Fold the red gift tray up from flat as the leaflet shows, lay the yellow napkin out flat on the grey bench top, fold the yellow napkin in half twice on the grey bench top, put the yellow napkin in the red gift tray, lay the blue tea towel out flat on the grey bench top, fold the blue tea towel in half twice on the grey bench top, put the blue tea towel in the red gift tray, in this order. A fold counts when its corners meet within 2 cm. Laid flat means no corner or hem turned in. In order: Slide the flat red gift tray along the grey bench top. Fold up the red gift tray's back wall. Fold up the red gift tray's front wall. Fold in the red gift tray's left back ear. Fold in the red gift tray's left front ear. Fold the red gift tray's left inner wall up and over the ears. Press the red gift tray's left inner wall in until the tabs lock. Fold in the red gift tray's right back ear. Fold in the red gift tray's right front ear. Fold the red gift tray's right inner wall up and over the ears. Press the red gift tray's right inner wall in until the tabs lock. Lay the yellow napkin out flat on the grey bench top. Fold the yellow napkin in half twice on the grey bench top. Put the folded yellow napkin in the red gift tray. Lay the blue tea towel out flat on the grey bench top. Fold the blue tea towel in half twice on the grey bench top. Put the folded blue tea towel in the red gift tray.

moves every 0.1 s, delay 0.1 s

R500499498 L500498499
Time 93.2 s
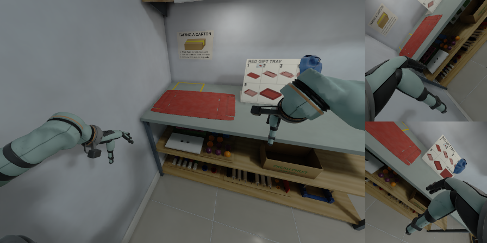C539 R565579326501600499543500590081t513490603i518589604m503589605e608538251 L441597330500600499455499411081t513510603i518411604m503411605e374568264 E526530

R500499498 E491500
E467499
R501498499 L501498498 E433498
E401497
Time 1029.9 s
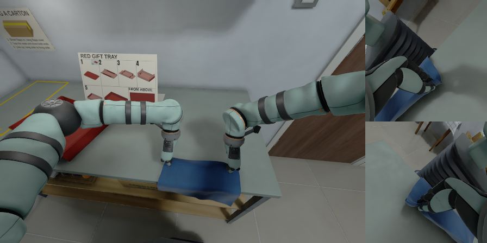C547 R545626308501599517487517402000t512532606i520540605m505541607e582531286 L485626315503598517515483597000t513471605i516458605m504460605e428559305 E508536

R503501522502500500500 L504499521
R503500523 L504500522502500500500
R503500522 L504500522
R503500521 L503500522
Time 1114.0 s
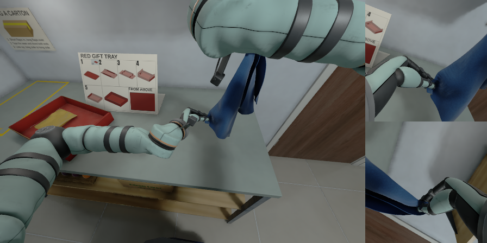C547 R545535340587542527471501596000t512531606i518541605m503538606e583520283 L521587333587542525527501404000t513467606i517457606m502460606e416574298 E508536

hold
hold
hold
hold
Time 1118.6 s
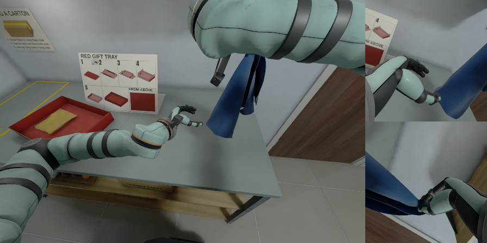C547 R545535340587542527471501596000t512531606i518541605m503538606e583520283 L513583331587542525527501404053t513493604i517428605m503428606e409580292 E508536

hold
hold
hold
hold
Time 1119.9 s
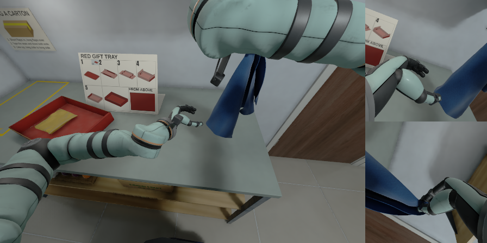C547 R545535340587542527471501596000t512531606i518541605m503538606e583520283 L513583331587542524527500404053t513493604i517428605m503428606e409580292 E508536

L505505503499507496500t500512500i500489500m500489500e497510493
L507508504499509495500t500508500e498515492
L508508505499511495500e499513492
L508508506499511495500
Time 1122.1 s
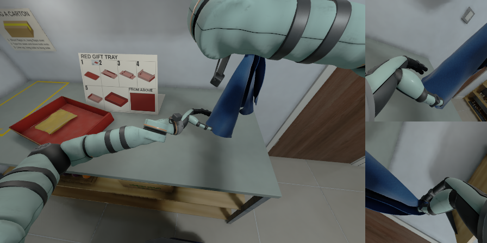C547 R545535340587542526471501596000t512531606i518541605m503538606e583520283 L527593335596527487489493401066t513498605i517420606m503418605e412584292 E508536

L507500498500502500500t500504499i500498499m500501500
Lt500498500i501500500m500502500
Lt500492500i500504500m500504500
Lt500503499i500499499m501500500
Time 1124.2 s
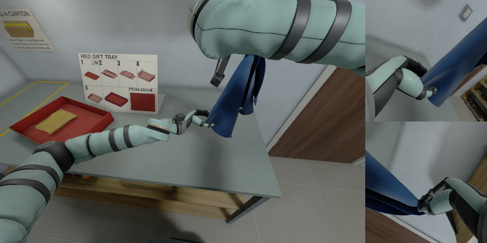C547 R545535340587542527471501596000t512531606i518541605m503538606e583520283 L528593335595527486487493401022t513476603i518443605m504440605e414584293 E508536

Lm500502500
Lt500502500
Lt500501500
Lt500501500
hold
Lt500501500
Lt500499500i500501500m500501500
Lt500494499i500504500m500503500
Lt501488497i500508498m500504499
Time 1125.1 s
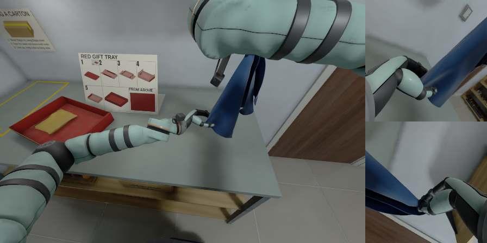C547 R545535340587542527471501596000t512531606i518541605m503538606e583520283 L528593335595527486487493401022t513478604i518444605m504442605e414584293 E508536

Lt501485496i500510498m500505499
Lt501488496i499508497m500505498
Lt500492498i499505499m500504499
Li500504499m500504500
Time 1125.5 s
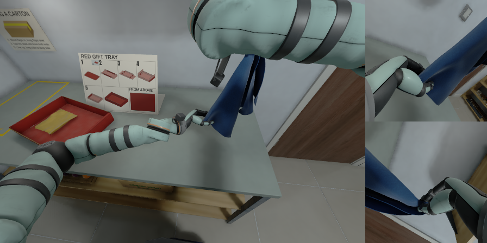C547 R545535340587542527471501596000t512531606i518541605m503538606e583520283 L528593335595527486487493401002t514465601i517452603m504448603e414584293 E508536

Lt501494498i500505499
Lt501494498i500506498m500503500
Lt501493497i500507498m500503499
Lt501492497m500503499
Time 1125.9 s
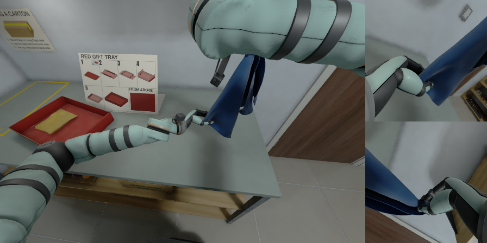C547 R545535340587542527471501596000t512531606i518541605m503538606e583520283 L528593335595527486487493401001t514465601i517452604m504451604e414584293 E508536

Li500508498m500503499
hold
Lt500491497i499508497m500503499
hold
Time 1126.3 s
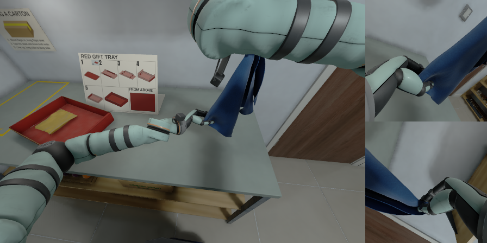C547 R545535340587542527471501596000t512531606i518541605m503538606e583520283 L528593335595527486487493401000t514465602i518453604m503452604e414584293 E508536

Li499508497m500503499
Lt501490496m500504499
Li499509497
hold
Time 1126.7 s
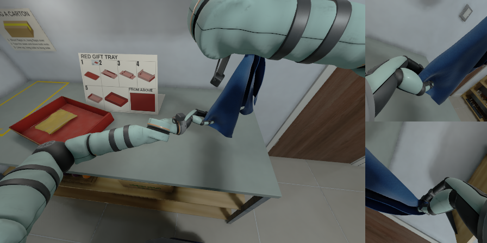C547 R545535340587542527471501596000t512531606i518541605m503538606e583520283 L528593335595527486487493401000t514465602i518453605m503452604e414584293 E508536

hold
Lt501489496i500510496
Lm501503499
R501499497500500501500 L498498499501500502500
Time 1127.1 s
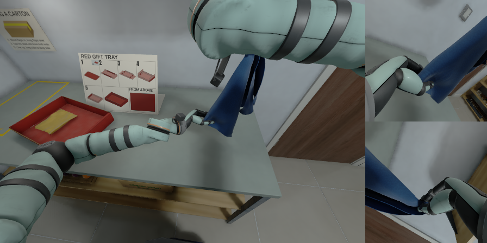C547 R545535340587542527471501596000t512531606i518541605m503538606e583520283 L528593335595527486487493401000t514465602i518453605m503453604e414584293 E508536

R501499496500501504500 L495497498502500504500
R501499496501501505500 L492495498502500506500m500504499
R502499496501501506500 L491495499502500507500e493480506
R502500496501502507500 L491495498502500507500
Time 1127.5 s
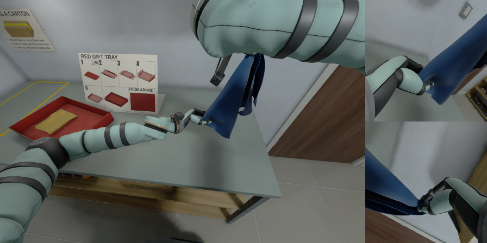C547 R546536339584548526472498596000t512531606i518541605m503538606e585520282 L525593335593535487487495401000t514465602i518453605m504453605e411578294 E508536

R502502495501502507500 L489495498503499508500t500488495m500504498
R501502495501501507500 L487494498503499508500
R501502495501502508500 L486495499503499509500
R502503495501502508500 L486495499503500509500
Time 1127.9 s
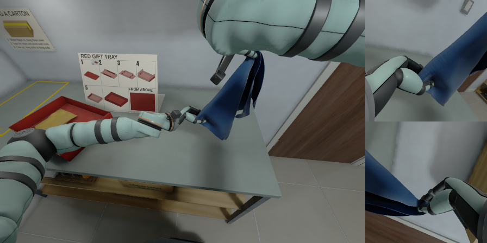C547 R546537338580555525474494596000t512531606i518541605m503538606e586520281 L520591334589544489489497401000t514465602i518453605m504454604e408572295 E508536

R502504495501502508500 L485495499503500509500e492475502
R502505496501502509500 L484493499504499510500
R502505496501502510500 L484492499504499511500
R503506495501502510500 L483491499503500511500
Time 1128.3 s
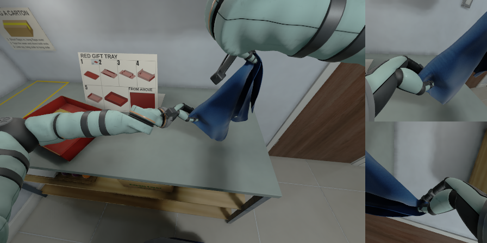C547 R546541336571566523479489597000t512531606i518541605m503538606e590520280 L512590335580559494491502400000t514464602i518453605m504454604e403560294 E508536

R503507494501502510500 L483490499504500511500
R502507494501502510500 L483489499504499511500
R502508494501502510500 L484489499504499511500
R502509495501502510500 L484489500504499512500
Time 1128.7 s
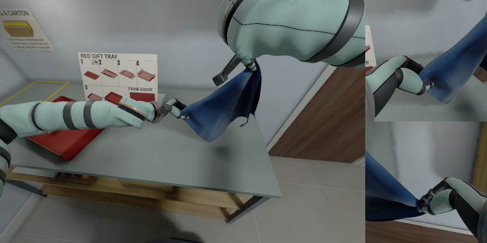C547 R546545334561576522484484597000t512531606i518541605m503538606e594522278 L504586335570572499491507401000t514464602i518453605m504454604e399550293 E508536

R503509495501502510500 L484488502504499512500
R502510494501502510500 L485487501504500511500
R502510493502503511500 L487486500504499511500
R502510494501503511500 L488485500504499512500
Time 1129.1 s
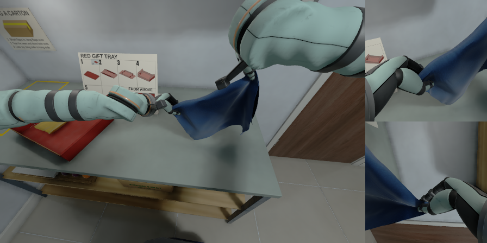C547 R547550332549584522490480597000t512531605i518541605m503538606e599525277 L497582336556583504491511401000t514464602i518453605m504454604e397541291 E508536

R502510495501502510500 L489486500504499512500
R502511495501502510500 L491486499504499511500
R503511495501502510500 L493486498504499511500e504483500
R503510496501502510500 L494487498503499511500
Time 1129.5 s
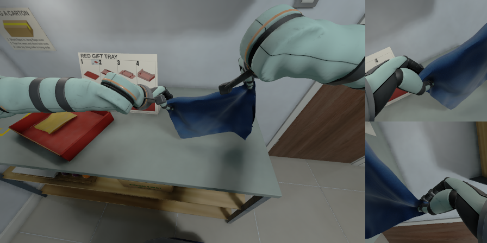C547 R547556331536590522497477597000t512531605i518541605m503538606e604529275 L492577336541591511490516402000t514464602i518453605m504454604e398534290 E508536

R502510495501502509500e509516498 L495488498503499510500
R502511495501502509500 L496490499504499510500
R502511495501502509500 L498492499504499510500
R502511495501502508500 L499492498503500510500
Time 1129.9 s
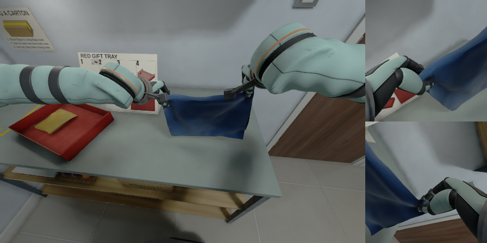C547 R547561329524594523503475597000t512531605i518541605m503538606e608535273 L490573336527595516489520403000t514464602i518453605m504454604e401529291 E508536

R502511495501501508500 L499492497503500509500
R502510495501501508500 L500493498503499508500
R502509496501502507500 L501494498503499508500
R502508496501502506500 L501495498503499508500
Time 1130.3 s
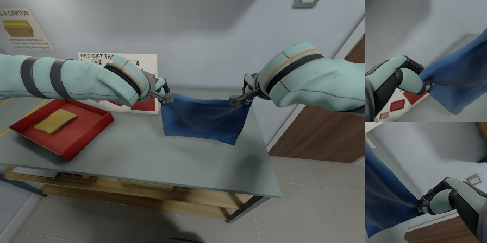C547 R548566328513596524508474596000t512531605i518541605m503539606e611539271 L489571336514597521487522403000t514464602i518453605m504454604e405526293 E508536

R501508496501501506500 L500496498503499507500
R500508496501501506500 L500497497502499506500
R500507496500501505500 L501498497502500505500
R500503497500501503500 L501498498501500503500i499511496
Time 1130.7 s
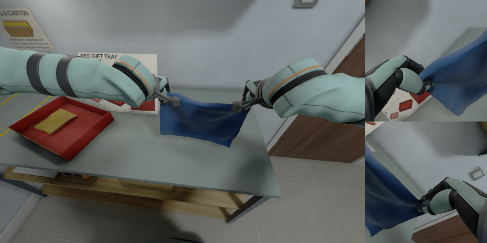C547 R548571326505597525512474596000t512531605i518541605m503539606e614543269 L489570336505597524485525404000t514464602i518453605m504454604e408524294 E508536

R500500498
R500499499
hold
hold
hold
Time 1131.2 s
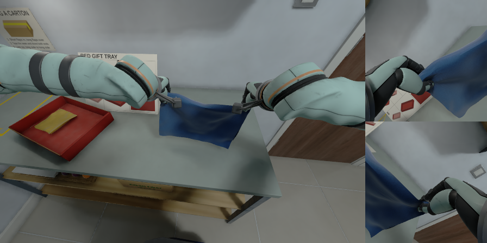C547 R548571326504597525513474596000t512531605i518541605m503539606e614543269 L489570336504597524485525404000t514464602i519453605m504454604e408524294 E508536

hold
hold
hold
Rt502512496
Rt503518494
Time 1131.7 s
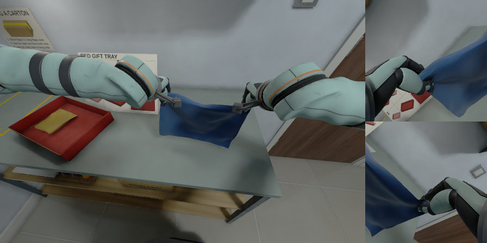C547 R548571326505597525513474596000t512530606i518541605m503538606e614543269 L489570336504597524485524404000t514464602i519453605m504454604e408524294 E508536

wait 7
Ri499504501m500505500
hold
Ri499504501
Ri500504501m501505500
Rt503514494i500504501
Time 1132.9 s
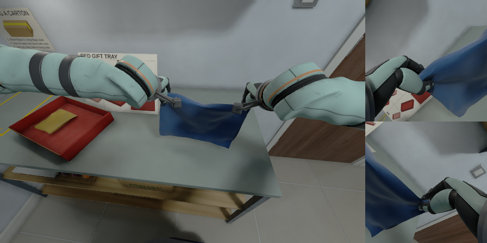C547 R548571326505597525513474596000t512535605i517547607m503545607e614543269 L489570336504597524485524404000t514464602i519453605m504454604e408524294 E508536

Rt503513494i500504501
Rt503512494i500504501m500499499
Rt503512493i500504500
Rt503512493i501504500
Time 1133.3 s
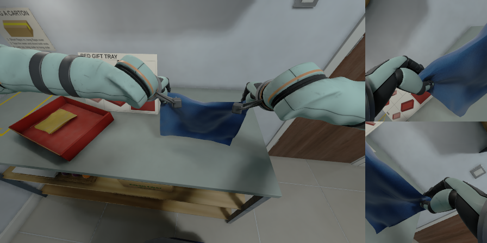C547 R548571326505597525513474596000t513542602i518554608m503549607e614543269 L489570336504597524485524404000t514464602i519453605m504454604e408524294 E508536

Rt503512493i501504501
Rt503512493i500504501
Ri500502500
Ri499498500
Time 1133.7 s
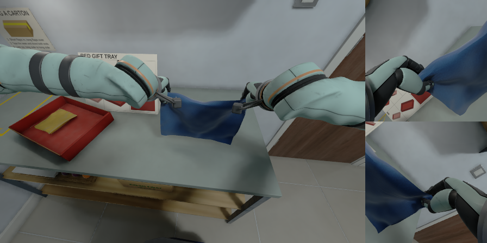C547 R548571326505597525513474596000t515547599i519560609m503549607e614543269 L489570336504597524485524404000t514464602i519453605m504454604e408524294 E508536

Ri500498500
hold
Ri500498500
Rt501507495
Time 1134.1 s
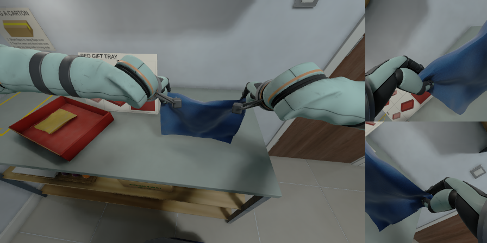C547 R548571326505597525513474596000t515548598i519561609m503549607e614543269 L489570336504597524485524404000t514464602i519453605m504454604e408524294 E508536

hold
hold
hold
hold
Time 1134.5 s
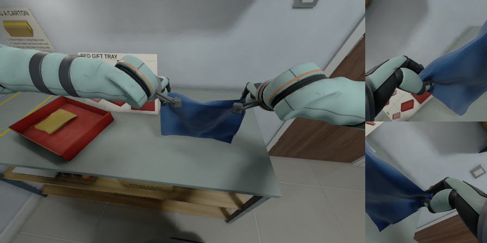C547 R548571326505597525513474596000t515548598i519561609m503549607e614543269 L489570336504597524485524404000t514464602i519453605m504454604e408524294 E508536

hold
hold
hold
hold
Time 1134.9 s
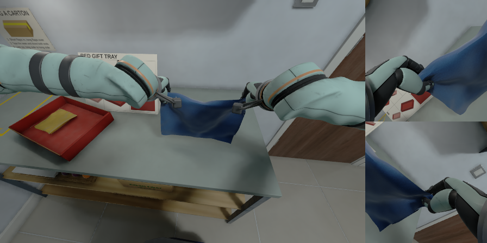C547 R548571326505597525513474596000t515548598i519561609m503549606e614543269 L489570336504597524485524404000t514464602i519453605m504454604e408524294 E508536

hold
B498498500
B491490500
B482479500
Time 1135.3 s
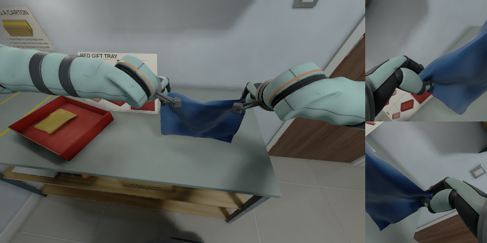C547 R548571326505597525513475596000t515548598i519561609m503549607e614543268 L489570335504597524485524404000t514464602i519453605m504454604e409524294 E508536

B473469500
B467462499
B464458499
B463459499
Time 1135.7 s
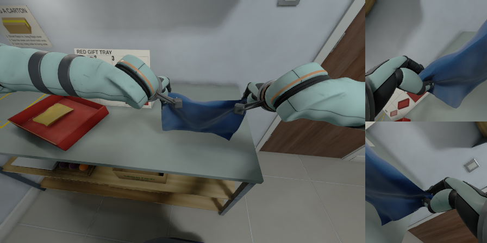C547 R548571326504597525513474596000t515548598i519561609m503549607e614543269 L489570335504597525485525404000t514464602i519453605m504454604e408523295 E508536

B467463499
B474470499
B482479500
hold
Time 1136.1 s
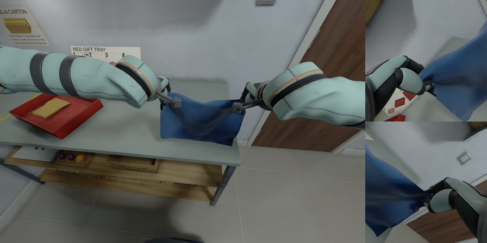C547 R547571327504597525513474596000t515548598i519561609m503549606e612544272 L489570336503597524485525404000t514464602i519453605m504454604e406524297 E508536

hold
hold
hold
hold
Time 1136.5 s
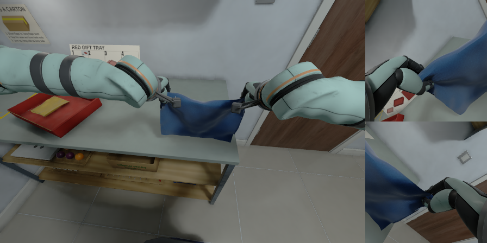C547 R548571326505597525513475596000t515548598i519561609m503549606e614543268 L489571336504597524485524404000t514464602i519453605m504454604e409524293 E508536

hold
hold
hold
hold
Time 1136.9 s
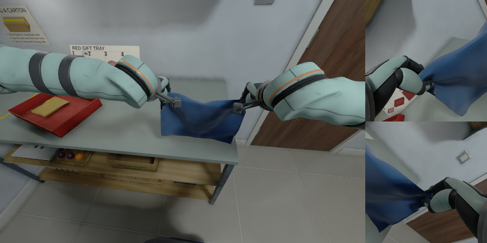C547 R548571326504597525513474596000t515548598i519561609m503549606e614543269 L489570336504597524485525404000t514464602i519453605m504454604e408524295 E508536

hold
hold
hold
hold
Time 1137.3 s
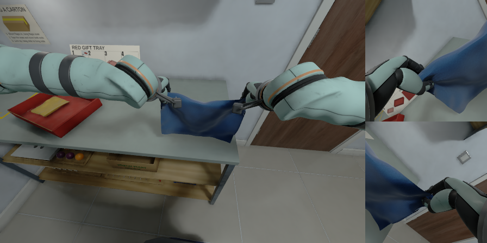C547 R548571326505597525513474596000t515548598i519561609m503549606e614543269 L489570336504597524485524404000t514464602i519453605m504454604e408524294 E508536

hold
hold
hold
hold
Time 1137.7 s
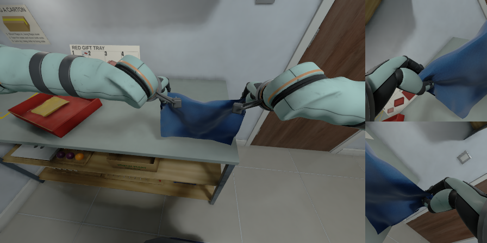C547 R548571326505597525513474596000t515548598i519561609m503549606e614543269 L489570336504597524485524404000t514464602i519453605m504454604e408524294 E508536

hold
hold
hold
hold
